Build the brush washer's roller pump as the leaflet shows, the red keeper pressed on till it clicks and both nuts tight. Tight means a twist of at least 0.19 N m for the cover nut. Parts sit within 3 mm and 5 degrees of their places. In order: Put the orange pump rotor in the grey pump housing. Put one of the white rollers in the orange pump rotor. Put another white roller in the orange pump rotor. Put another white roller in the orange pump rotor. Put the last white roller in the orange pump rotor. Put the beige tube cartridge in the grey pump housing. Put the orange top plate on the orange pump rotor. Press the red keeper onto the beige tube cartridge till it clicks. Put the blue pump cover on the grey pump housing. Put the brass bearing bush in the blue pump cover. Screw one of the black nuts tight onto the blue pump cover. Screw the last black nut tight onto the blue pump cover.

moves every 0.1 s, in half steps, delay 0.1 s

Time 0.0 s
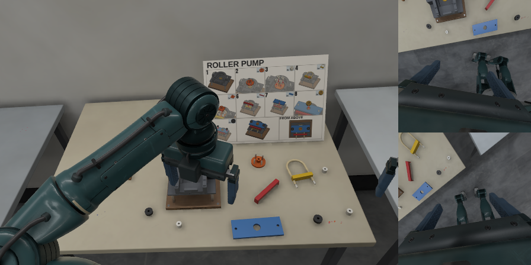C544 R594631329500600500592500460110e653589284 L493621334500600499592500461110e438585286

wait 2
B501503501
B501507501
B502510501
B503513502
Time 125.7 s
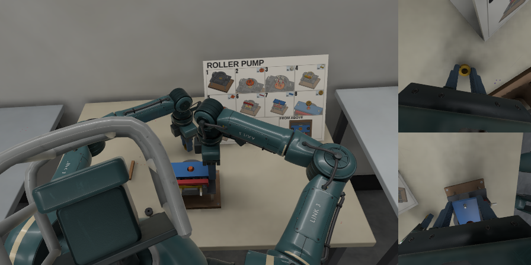C544 R497676390499600499498499400055e561629351 L475700435500600500550500413025e411641395

R500502500
hold
hold
R500502500
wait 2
R500502500500500500514
R500502500500500500508
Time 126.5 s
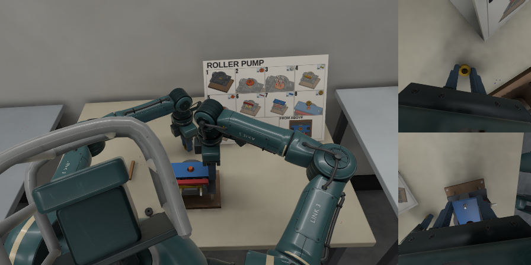C544 R497676390500600499498499400057e561629351 L475700435500600500550500413025e411642395

hold
hold
R500488500 L500490500
R501464498e497474497 L500470500
R519448490500494500478 L500442494
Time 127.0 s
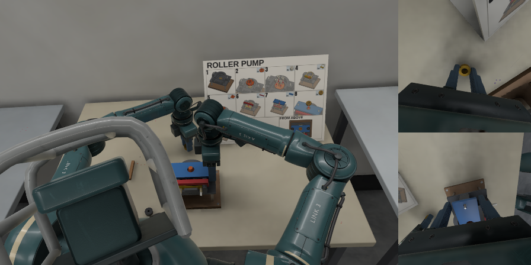C544 R497675390499600499498499400063e561627351 L475698435500600500550500413025e411640395

R552444477500484500500 L502414484
R584458465500474500500 L504402467e491446496
R604480458501466498500 L507402449
R609502454501462498500 L507412430
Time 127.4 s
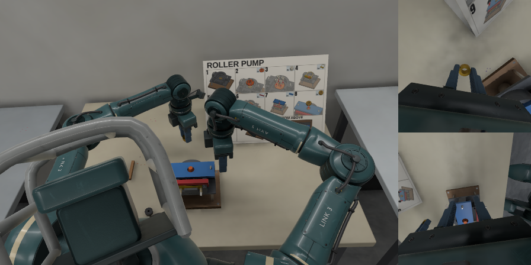C544 R507665386499600500509500400041e569624344 L475683431500600500550500413025e410633395

R612512453500460500500 L510420416
R609520454498460499500e570524411 L512440406
R609528454499460497500e561522406 L514458396
R607532455501462498500 L515478392
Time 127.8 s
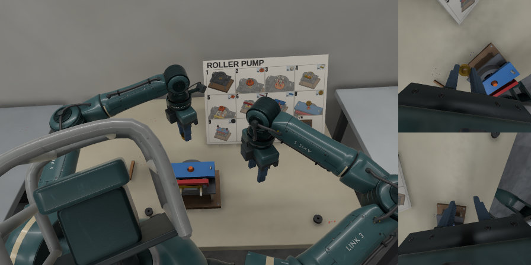C544 R531667376499600500537500407041e585629327 L477666415500600501550500413025e406625394

R607534455500460500500 L516494391
R606534457498460499500 L513510409
R606536457499460497500 L508524445
R596548461501462498500 L505526476
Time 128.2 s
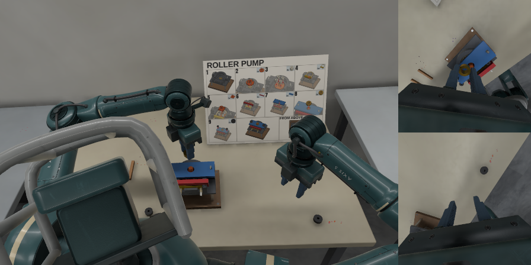C544 R554674366499600500562500422041e595635305 L480664393500600501550500413025e406623393

R576568469501464498500 L502522488
R551570479500474500500 L503514493
R523554490500488500500 L501508496
R505532498
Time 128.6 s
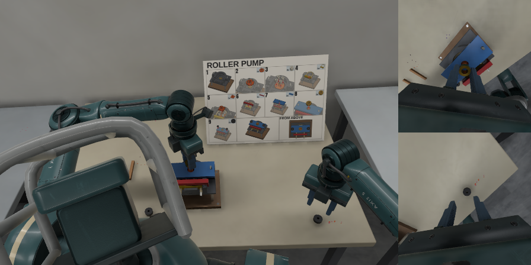C544 R571688359499600500580501440041e597640289 L481669389500600500550499413025e407625394

R499520502 L500502500
R499510502
R500504500
hold
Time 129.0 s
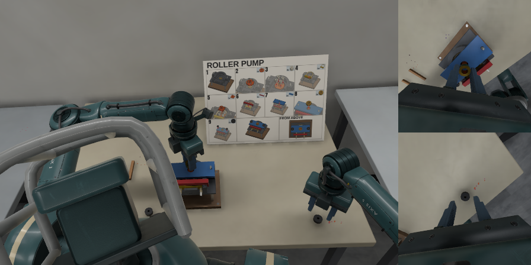C544 R571692359500600500580500440041e597641289 L481669389500600499550499413025e407625394

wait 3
L500502500
L500506500
L499510502
L499510502
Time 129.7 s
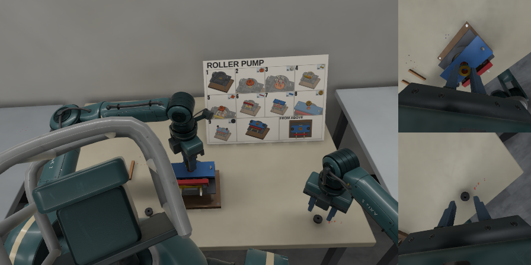C544 R571692359500600500580500440041e597641288 L481670389500600499550499413025e407626394

L500510500
L500510500
L500512500
L500510500
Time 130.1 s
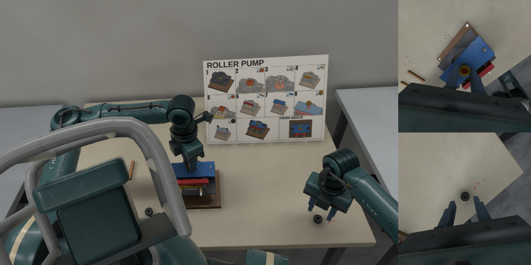C544 R571692359500600500580500440041e597641288 L481672389500600500550499413025e406627394

L500510500
L500508500
L500506500
hold
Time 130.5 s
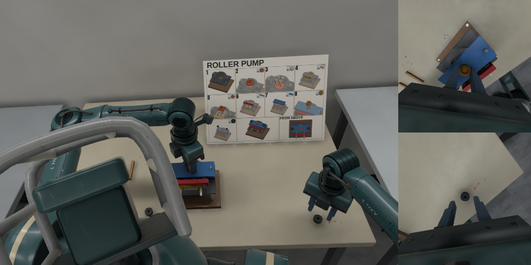C544 R571692359500600500580500440041e597641288 L481674389500600499550499413025e406628394

hold
L500502500
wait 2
L500502500499500502515
L500502500499500502509
L500500500500500500500
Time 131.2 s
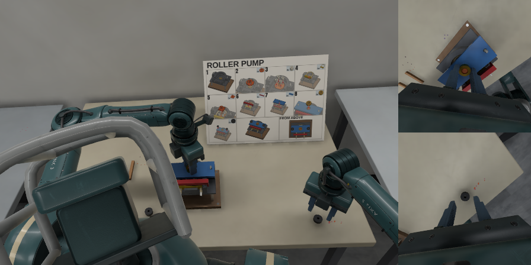C544 R571692359500600500580500440041e597641288 L481675389500600499550500413030e406628394

hold
R500508500 L498486499
R502520501 L495460496e493474495
R503530499 L472448483500502500508
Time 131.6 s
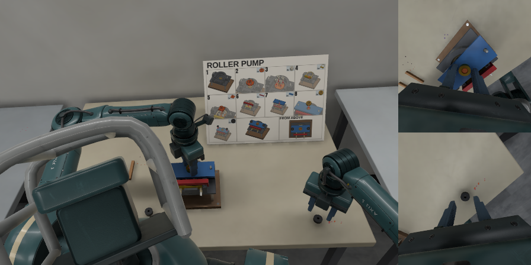C544 R571692359500600500580500440041e597641288 L481674389500600499550500413034e406628394

R501534498 L434456464500506500500
R500530500 L406476449500508500500
R500520500 L392496442500508500500
R500512500500498500460 L397528444499510502500
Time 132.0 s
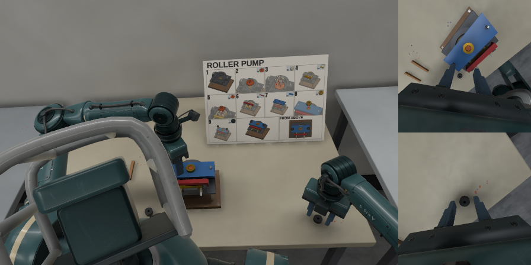C544 R571699359500600500580500440041e597643288 L466665381500600500546500411042e390624391

R500506500501498498460 L410562451499510502500
R500502500501500498463 L431590461499510502500e429544479
R500500500 L454606474499508502500
L475594486499506502500
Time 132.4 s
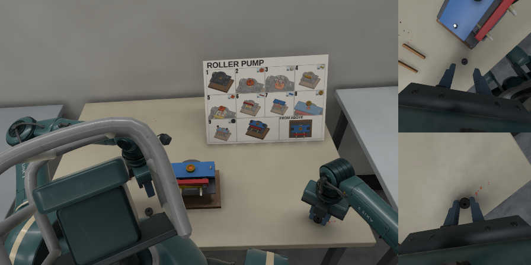C544 R571701359501600500581500441024e597643288 L449679371500600500540500408042e375633387

L491564495500504500500
L498536499
L500518500
L500510500
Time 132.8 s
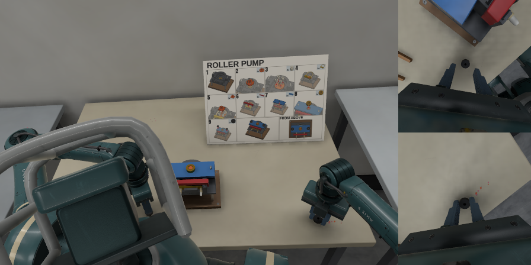C544 R571701359501600500581500441024e597643288 L447691370500600500538500407042e373638386

L500504500
hold
hold
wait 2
R500478500 L499522497
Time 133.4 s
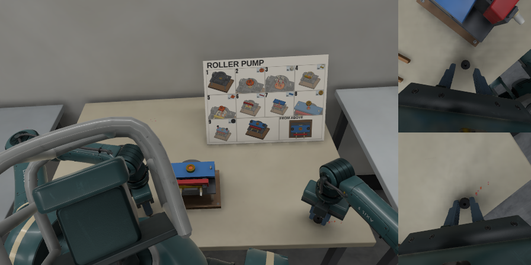C544 R571701359501600500581500441024e597643288 L447692370500600500538500407042e373639386

R497454501500498500500 L500542496
R483426506500492500500 L499542497
R463414514497484501500e498476538 L500528500500500500460e502510501
R434422526498474499500 L500514500500500500460
